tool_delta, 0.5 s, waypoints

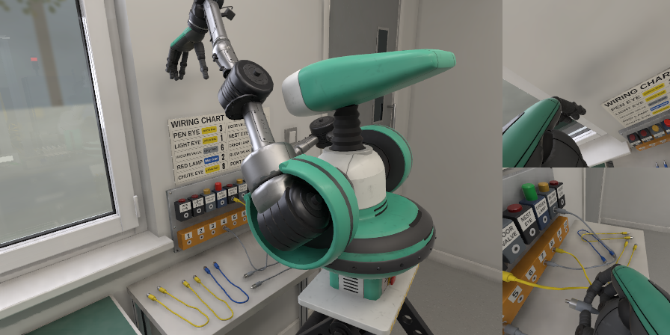R 3 491 1083, -44 84 33, 76 15 63, 2, tips 17 34 106, 19 57 109, 7 45 63, -10 43 56, -22 42 51. L -178 -24 982, -2 100 2, 79 3 -61, 96, tips 15 12 123, 21 -106 124, 4 -106 125, -13 -107 122, -28 -104 102. Base. Camera 666, -1 27 96, 100 5 0

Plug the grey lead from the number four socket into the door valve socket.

R537502477504500498498t501508497i501492496m500500500r500500500l500500500 L500500500 B500500500
